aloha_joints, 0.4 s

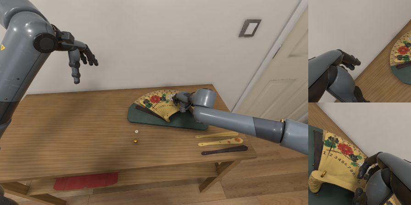R joints 60 51 -81 99 34 -37 57, 642 -49 70, 12 8 -99, 86 49 15, 8, tips 17 29 107, 25 64 109, 6 44 75, -13 40 67. L joints 26 61 7 128 61 -104 37, 516 319 345, 0 0 -100, -100 0 0, 96, tips 17 13 122, 29 -106 123, 6 -107 125, -18 -107 121. Torso joints 674. Base. Head 8 45. Camera 130 12 611, 70 10 -71, 14 -99 0
[0.451, 1.067, 0.117, 2.240, 1.059, -1.809, 0.646, 1.00, 0.017, 0.013, 0.122, 0.029, -0.106, 0.123, 0.006, -0.107, 0.125, -0.018, -0.107, 0.121, 1.055, 0.893, -1.408, 1.724, 0.592, -0.639, 0.993, 0.09, 0.017, 0.029, 0.107, 0.025, 0.064, 0.109, 0.006, 0.044, 0.075, -0.013, 0.040, 0.067, 0.674, 0.000, 0.000, 0.000, 0.145, 0.791]

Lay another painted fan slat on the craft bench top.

[0.451, 1.067, 0.117, 2.241, 1.059, -1.809, 0.646, 1.00, 0.017, 0.013, 0.122, 0.029, -0.106, 0.123, 0.006, -0.107, 0.125, -0.018, -0.107, 0.121, 1.012, 0.873, -1.396, 1.702, 0.522, -0.633, 1.027, 0.09, 0.017, 0.029, 0.107, 0.025, 0.063, 0.109, 0.006, 0.044, 0.075, -0.013, 0.040, 0.066, 0.674, 0.000, 0.000, 0.000, 0.145, 0.791]
